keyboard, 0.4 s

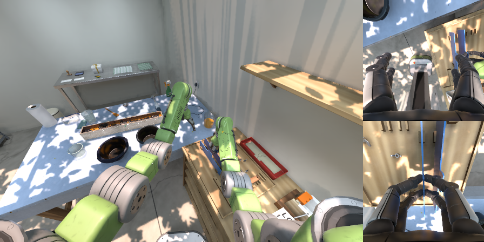R 237 725 479, 0 100 0, -92 0 -40, 0, tips 19 -6 146, 18 7 146, -18 7 146, -18 -6 146. L 3 543 518, 0 100 0, 100 0 6, 126, tips 18 74 147, 18 -74 147, -18 -74 147, -18 74 147. Base. Camera 836, 0 69 73, 100 0 0

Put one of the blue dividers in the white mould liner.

R> r10
